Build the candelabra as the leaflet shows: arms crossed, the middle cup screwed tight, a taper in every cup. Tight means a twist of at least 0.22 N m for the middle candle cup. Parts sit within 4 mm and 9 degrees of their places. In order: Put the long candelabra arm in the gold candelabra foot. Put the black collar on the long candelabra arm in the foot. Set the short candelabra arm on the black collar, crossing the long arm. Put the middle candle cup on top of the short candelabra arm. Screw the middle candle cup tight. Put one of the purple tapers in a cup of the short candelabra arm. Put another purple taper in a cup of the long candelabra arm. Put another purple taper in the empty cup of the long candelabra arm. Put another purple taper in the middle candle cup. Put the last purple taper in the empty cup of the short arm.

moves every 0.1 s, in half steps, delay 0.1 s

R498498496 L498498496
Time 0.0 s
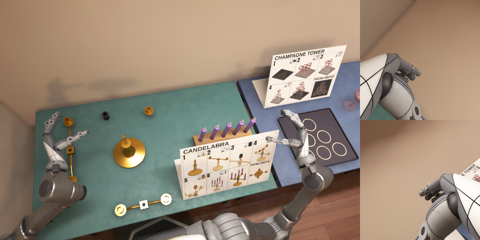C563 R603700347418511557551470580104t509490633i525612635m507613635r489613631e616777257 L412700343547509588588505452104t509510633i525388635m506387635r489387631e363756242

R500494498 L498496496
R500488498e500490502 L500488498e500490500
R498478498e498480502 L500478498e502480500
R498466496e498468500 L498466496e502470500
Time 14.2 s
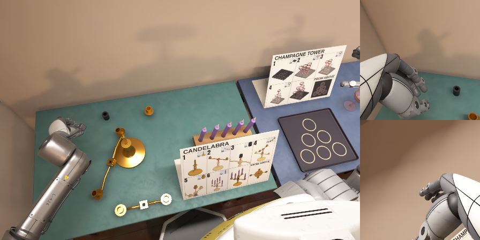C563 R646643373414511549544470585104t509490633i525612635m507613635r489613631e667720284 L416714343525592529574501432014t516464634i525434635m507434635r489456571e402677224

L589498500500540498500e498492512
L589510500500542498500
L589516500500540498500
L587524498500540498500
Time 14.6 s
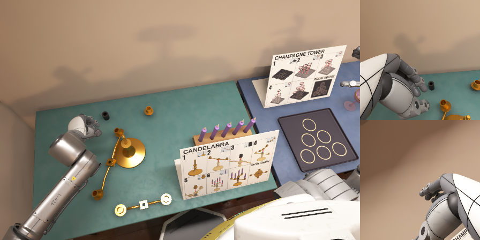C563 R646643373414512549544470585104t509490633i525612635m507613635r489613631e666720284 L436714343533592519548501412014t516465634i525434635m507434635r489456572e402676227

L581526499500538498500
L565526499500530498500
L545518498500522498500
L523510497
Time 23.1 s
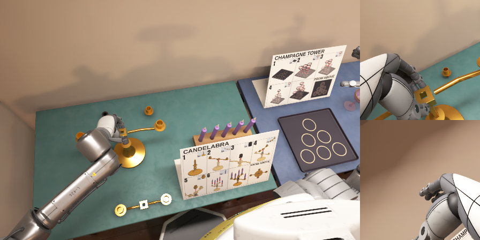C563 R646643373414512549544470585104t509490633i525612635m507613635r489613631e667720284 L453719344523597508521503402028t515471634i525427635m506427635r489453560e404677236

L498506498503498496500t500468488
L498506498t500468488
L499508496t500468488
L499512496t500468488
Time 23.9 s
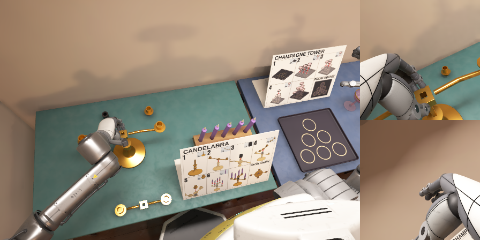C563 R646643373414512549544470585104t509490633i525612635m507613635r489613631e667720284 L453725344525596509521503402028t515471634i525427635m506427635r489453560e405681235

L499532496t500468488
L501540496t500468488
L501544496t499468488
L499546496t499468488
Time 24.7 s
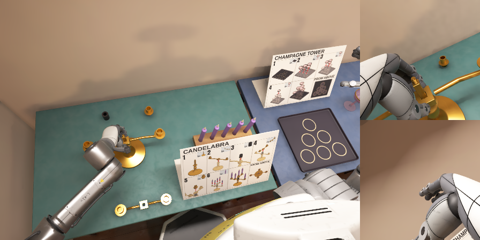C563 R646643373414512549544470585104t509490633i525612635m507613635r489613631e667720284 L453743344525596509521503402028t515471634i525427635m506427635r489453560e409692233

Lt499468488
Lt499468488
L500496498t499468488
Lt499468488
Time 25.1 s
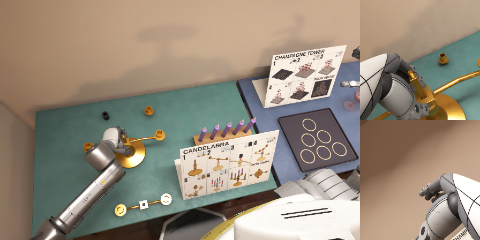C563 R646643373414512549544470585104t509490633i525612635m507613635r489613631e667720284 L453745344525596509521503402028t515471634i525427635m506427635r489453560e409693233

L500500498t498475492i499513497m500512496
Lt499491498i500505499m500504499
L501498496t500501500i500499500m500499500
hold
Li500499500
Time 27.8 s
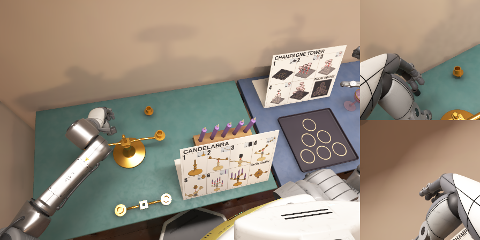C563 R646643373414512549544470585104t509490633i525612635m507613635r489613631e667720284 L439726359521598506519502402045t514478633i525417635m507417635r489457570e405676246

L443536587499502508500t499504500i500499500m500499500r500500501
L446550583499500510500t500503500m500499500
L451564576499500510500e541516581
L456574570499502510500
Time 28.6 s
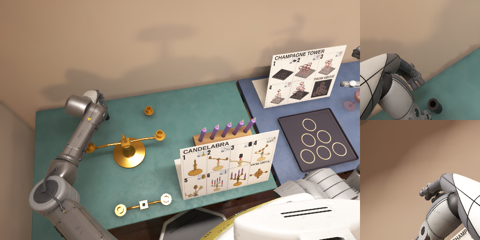C563 R646643373414512549544470585104t509490633i525612635m507613635r489613631e667720284 L421752390511599501516499401049t513482633i525416635m507417635r489457571e424683277

L491532507
L496512499
hold
hold
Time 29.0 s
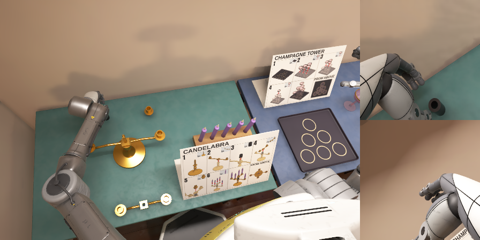C563 R646643373414512549544470585104t509490633i525612635m507613635r489613631e667720284 L419756391509600501517500401049t513482633i525416635m507417635r489457571e427685280

hold
hold
L500518498
L502536498
L502546498
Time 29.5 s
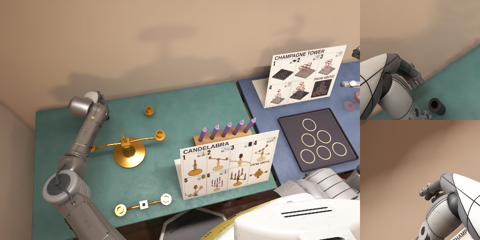C563 R646643373414511549544470585104t509490633i525612635m507613635r489613631e667720284 L419759391509600501517500401049t513482633i525416635m507417635r489457571e429687281

L502544500
L502542498
L502540498t500499500i500501500m500501500
L503538496t501495500i500505500m500505500
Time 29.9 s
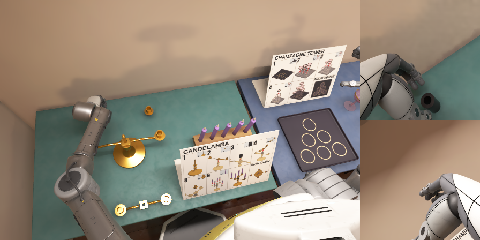C563 R646643373414512549544470585104t509490633i525612635m507613635r489613631e667720284 L420767392509600501517500401049t513482633i525416635m507417635r489457571e433690283

L503532496t501492501i500508500m500508500
L503518496t502490501i500510500m500511500
Lt502490500i500511500m500511500
Lt502490500i500511500m500511500
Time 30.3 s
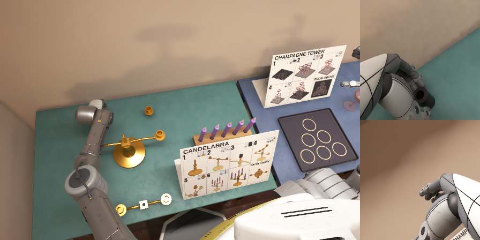C563 R646643373414512549544470585104t509490633i525612635m507613635r489613631e667720284 L420774392509600501517500401034t514475634i525424635m507424635r489457571e438693286

Lt500497500i500505500m501500500
Lt500497499i500500499m500501499
Lt501491497i499501499m500503498r500500498
Lt501487496i499504498m499507497r500500497
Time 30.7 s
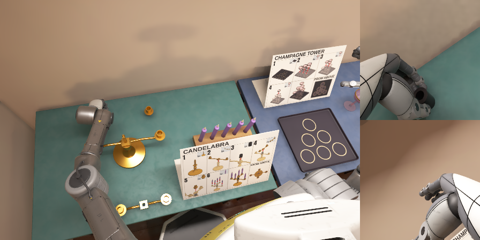C563 R646643373414512549544470585104t509490633i525612635m507613635r489613631e667720284 L420774392509600501517500401027t515472635i526430636m507428636r489457571e438693286

Lt501490498m500506498r500500497
Lt501491498i500506499m500507498r500500497
L501496494t501491498r500500497
Lt501490498i499504499r500500497
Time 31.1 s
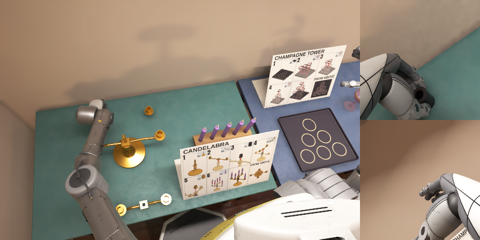C563 R646643373414511549544470585104t509490633i525612635m507613635r489613631e667720284 L420774392509600501517500401025t515471634i526430635m507429635r489457567e438693285

hold
Lt501490498r500499497
hold
L501484496
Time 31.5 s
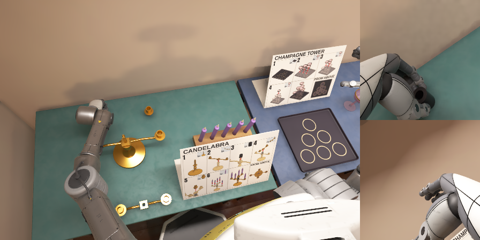C563 R646643373414512549544470585104t509490633i525612635m507613635r489613631e667720284 L420774391509600501517500401025t515471634i525430635m507429636r489456564e438693285

L501464496t501490498i500504499r500499498e477480491
L499448496
L499448496t501489497r500499498
L501462496t501487497i499505499r500498499
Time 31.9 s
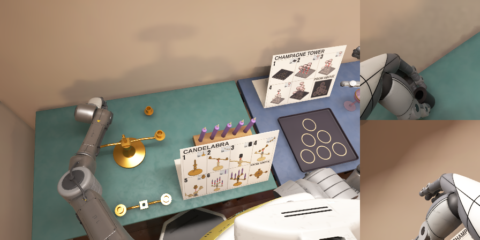C563 R646643373414511549544470585104t509490633i525612635m507613635r489613631e667720284 L420767391508600501517500401025t515471634i526430635m507429636r489455561e432689282

L501480496t501487497m499507498
Lt501487497m499507497
Lt501487497
Lt501488497i499506498
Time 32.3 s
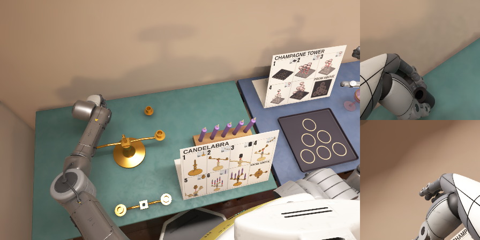C563 R646643373414511549544470585104t509490633i525612635m507613635r489613631e667720284 L420764391509600501517500401025t515470634i525430635m506429636r489453560e431688282

L503484492500506500500
L510458485502516500500
L516430476502526500500t501487497
L521412465500534500500t501486496m500508497
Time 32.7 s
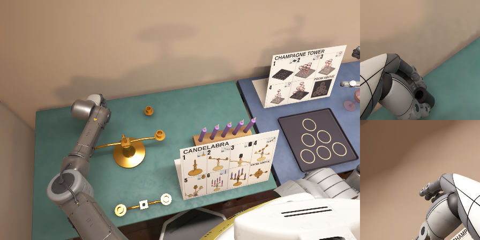C563 R646643373414512549544470585104t509490633i525612635m507613635r489613631e667720284 L421760390508600501512500401024t515471634i525430635m506430635r489453560e428686280

L529404456500540500500t501486496e447440462
L535404450500542500500t501486496e451438461
L540408445500542500500t501486497
L543412439500542500500t501486497
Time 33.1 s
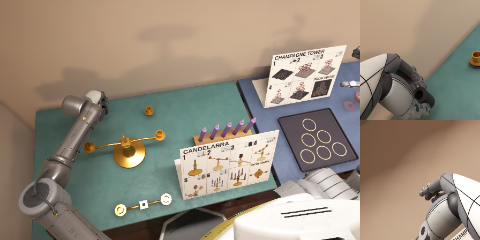C563 R646643373414511549544470585104t509490633i525612635m507613635r489613631e666720284 L428740381507600500482501402024t515470634i525430635m507430635r489453560e414673269

L546424432498542500500t501486497
L551432426498542498500t501486496
L556442421498542498500t501486496
L558452417500542500500t501486496e477468460
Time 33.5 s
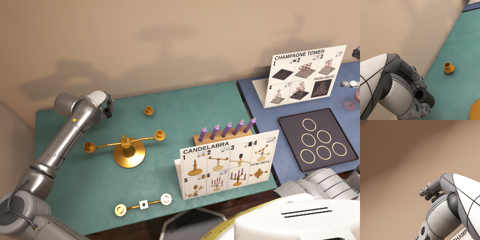C563 R646643373414511549544470585104t509490633i525612635m507613635r489613631e666720284 L438725367505600499454502411024t515471634i525430635m507430635r489453560e407665259

L558460415500542500500t501486497
L560466416498540500500t501486497
L555476423498536500500t501486497
L543484439498530498500t501486496
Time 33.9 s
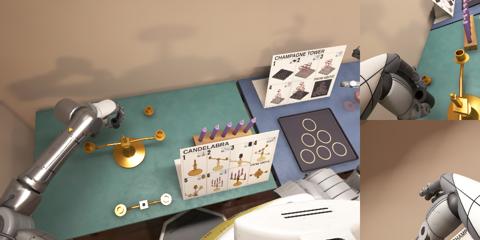C563 R646643373414511549544470585104t509490633i525612635m507613635r489613631e666720284 L448718352504600499433501426024t515471634i525430635m507430635r489453560e404661252

L526492459498520498500t501486496
L511496481t501486496
L503498494t501488497i500505499m500507498
Lt500490498i500504499m500506498
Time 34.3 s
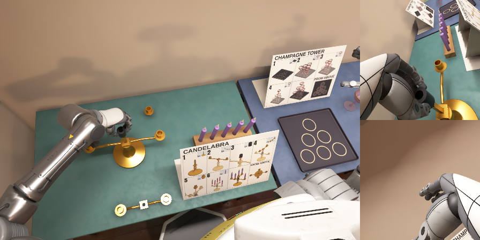C563 R646643373414511549544470585104t509490633i525612635m507613635r489613631e666720284 L454716344504600498423501436024t515470634i525430635m507430635r489453560e403660248

Lt500490498
L500500498498500500500t500490498
L500506500494500497500t500490498
L500510500t500490498
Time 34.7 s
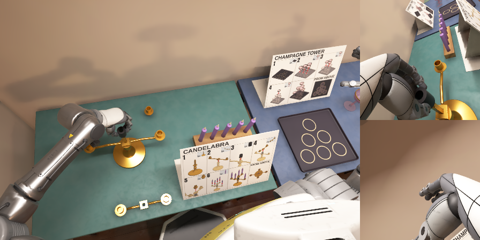C563 R646643373414512549544470585104t509490633i525612635m507613635r489613631e666720284 L455716344504600497423501437025t515471634i526430635m507429635r489453560e403660249

L498510500t501490498
L498510498t501490497
L501512496t501490497
L501516496t501490498
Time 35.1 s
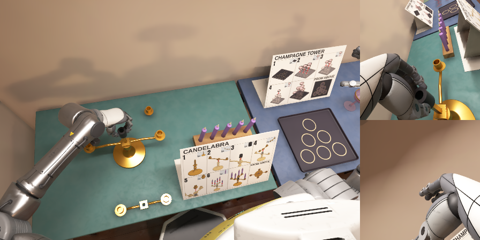C563 R646643373414512549544470585104t509490633i525612635m507613635r489613631e666720284 L455718344505600495423501437025t515471634i526430635m507429635r489453560e403661250

L498520498t501490498
L498522498
L500524498
L501530496
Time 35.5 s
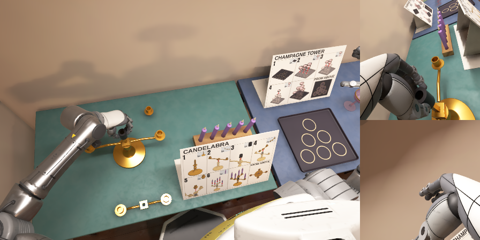C563 R646643373414512549544470585104t509490633i525612635m507613635r489613631e666720284 L455723344505600495423501437025t515471634i526430635m507429635r489453560e404664250

L499542496e504516503
L499548496
L500550498
L500542498
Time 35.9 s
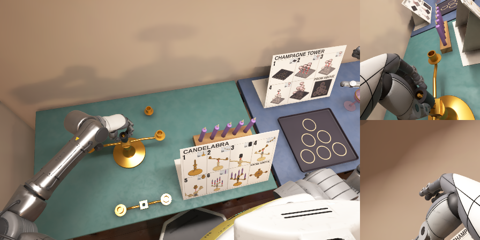C563 R646643373414512549544470585104t509490633i525612635m507613635r489613631e667720284 L454732344505600495423501437025t515471634i526430635m507429635r489453560e405669251

L501526496
L499510496t501489498
hold
hold
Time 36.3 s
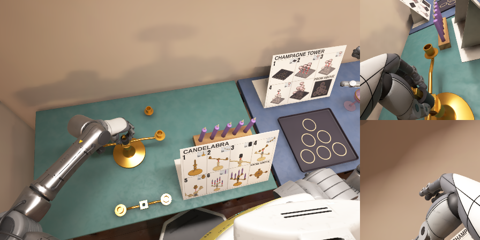C563 R646643373414512549544470585104t509490633i525612635m507613635r489613631e667720284 L455737344505600495423501437025t515471634i526431635m507429635r489453560e405671251

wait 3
Lt501492498i499502499m500505498
Lt500497500i500501500m500502500
Lt500501500i500499500m500499500
hold
Lt500501500i500499500m500499500
Lt500501500i500499500m500499500
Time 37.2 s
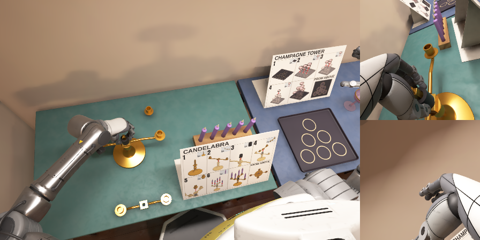C563 R646643373414511549544470585104t509490633i525612635m507613635r489613631e667720284 L454737344505600495423501436028t515473635i526429635m507428636r489453560e405671251

Lt500503500i500497500m500497500
Lt499506499i500493500m500493499r500501503
L500498498t499508499i500490500m500491499r500503506
Lt499507500i500491500m500492500r500503507
Lr500502507
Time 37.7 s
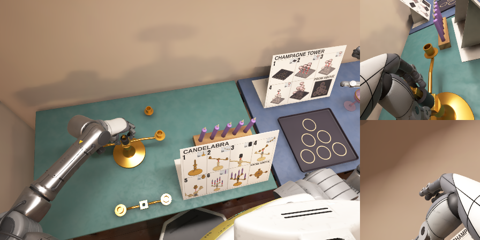C563 R646643373414512549544470585104t509490633i525612635m507613635r489613631e667720284 L455737344505600495423501436043t514479634i526420635m507420635r489455565e405671251

hold
Lm500499500r500500503
hold
hold
hold
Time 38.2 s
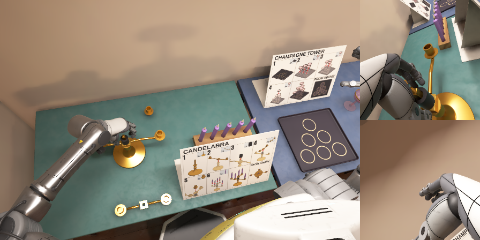C563 R646643373414512549544470585104t509490633i525612635m507613635r489613631e667720284 L455737344505600495423501436049t513482634i526417635m507416635r489456571e405671251

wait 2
L498494498
L498474498
L498450500
L498432500
L499428494500504500500
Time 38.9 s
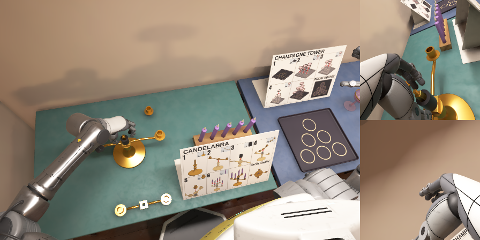C563 R646643373414512549544470585104t509490633i525612635m507613635r489613631e667720284 L454730345505600495423501436049t513482634i526417635m507416635r489456571e404667250

L505438478498516502500
L514450462498528502500t500501500i500498500m500499500
L519462450498536500500t500503500i500496500m500497500
L522468447496538499500
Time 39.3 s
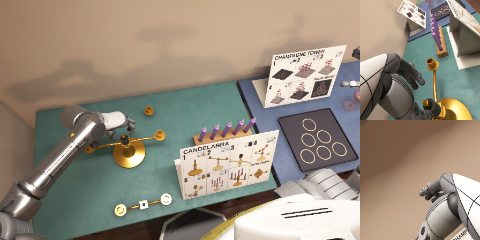C563 R646643373414511549544470585104t509490633i525612635m507613635r489613631e667720284 L455720341503600494417499445050t513482634i526417635m507416635r489456571e403662250

L522474443496540499500e498482500
L523478441496540499500e498482500
L523484439496540499500
L525490439496540501500
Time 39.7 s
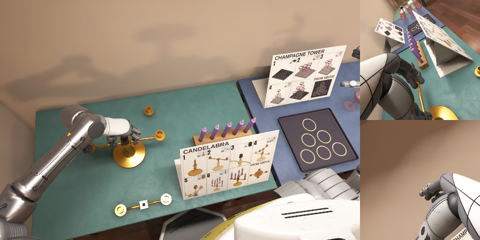C563 R646643373414511549544470585104t509490633i525612635m507613635r489613631e666720284 L460713328501600492404498473055t513485634i526413635m507413635r489456571e402658248

L525496439496540501500
L525500439496538499500
L525506439496538499500
L525512439496540501500
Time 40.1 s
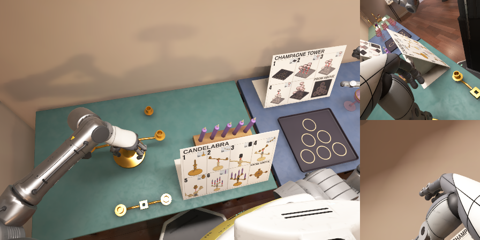C563 R646643373414511549544470585104t509490633i525612635m507613635r489613631e666720284 L465713316497600491400497501056t513485634i526413635m507413635r489456571e402658247

L523520441496540501500
L522526443496540499500e503508508
L522532443496540499500e506514513
L522536447496538501500
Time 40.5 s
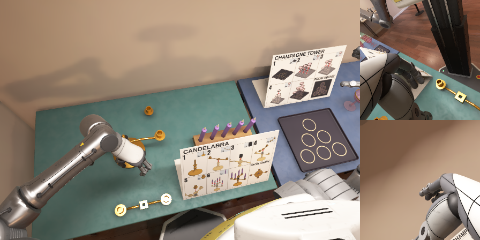C563 R646643373414511549544470585104t509490633i525612635m507613635r489613631e666720284 L469716306494599490403497525056t513485634i526413635m507413635r489456571e402659248

L519540452496538501500
L516544456498538500500
L516550460498538500500
L515552462498540502500
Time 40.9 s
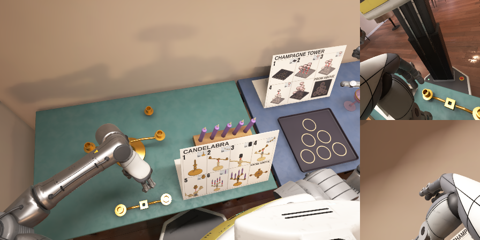C563 R646643373414512549544470585104t509490633i525612635m507613635r489613631e666720284 L473725296491599490414497551056t513485634i526413635m507413635r489456571e404664250

L513554467496540501500
L510556469498538502500
L510560473498538502500
L507560477498538502500
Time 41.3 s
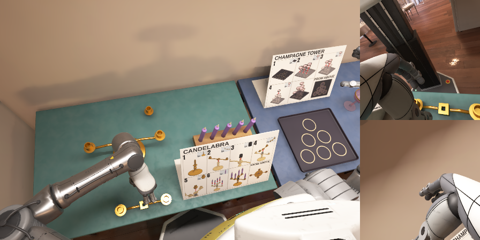C563 R646643373414512549544470585104t509490633i525612635m507613635r489613631e666720284 L476738288487599491435498576056t513485634i526413635m507413635r489456571e408675256

L507560479498538502500
L505560480498538500500
L504562484498538500500
L504560486500536502500
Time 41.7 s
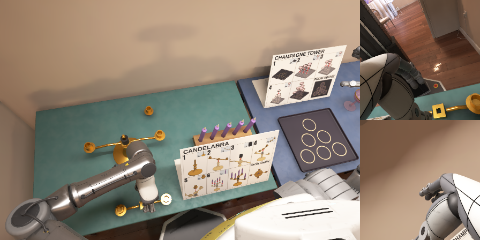C563 R646643373414512549544470585104t509490633i525612635m507613635r489613631e666720284 L477751285485599493458500591056t513485634i526413635m507413635r489456571e414684260

L503548490500530502500
L501532492500522500500
L501516494
L501506496502504500500
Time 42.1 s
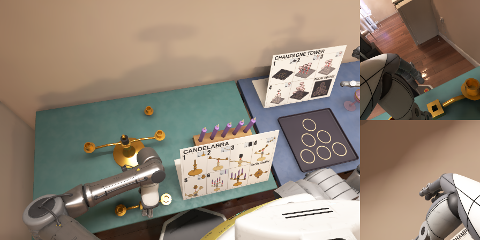C563 R646643373414512549544470585104t509490633i525612635m507613635r489613631e666720284 L477760284483598495476501597056t513485634i526413635m507413635r489456571e417688262

hold
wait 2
L498498498
hold
L496500499
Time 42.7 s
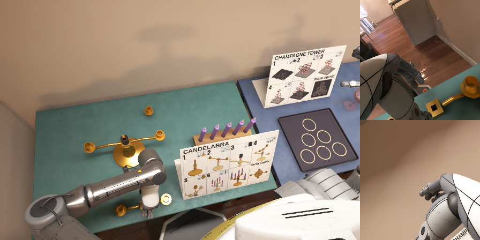C563 R646643373414511549544470585104t509490633i525612635m507613635r489613631e666720284 L477761283483598496477500597056t513485634i526413635m507413635r489456571e417688262

hold
hold
hold
L500516498
L498536498
